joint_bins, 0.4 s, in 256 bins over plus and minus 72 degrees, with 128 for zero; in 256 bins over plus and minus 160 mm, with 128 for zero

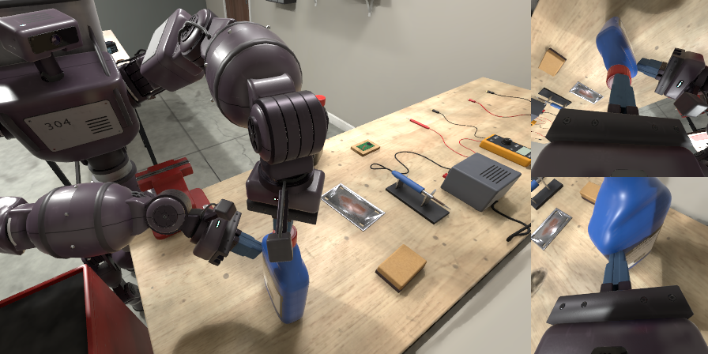R joints 103 16 -75 64 -128 33 -140, 777 246 130, 57 65 -50, 75 -66 0, 0. L joints 128 46 -125 43 136 -85 143, 834 277 244, 0 0 -100, -75 -66 0, 0. Torso joints 176. Camera 1033 134 563, -65 37 -66, 52 86 -3

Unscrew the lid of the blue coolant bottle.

128 128 128 128 128 128 128 0 125 129 140 126 118 123 100 109 128
